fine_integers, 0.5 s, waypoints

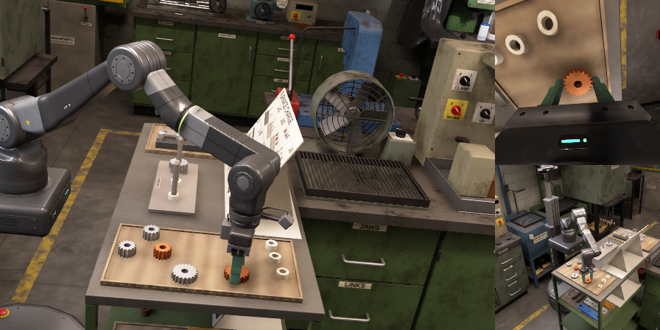R 647 -391 26, 0 0 -100, -17 -98 0, 58. Base. Camera 540 -1416 737, 9 91 -41, 99 -3 13
64731,-39096,2636,-31279,2738,-22,5812,0,0,0

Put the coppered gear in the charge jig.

64792,-38946,3885,-31287,2740,-39,4536,7,-16,-5
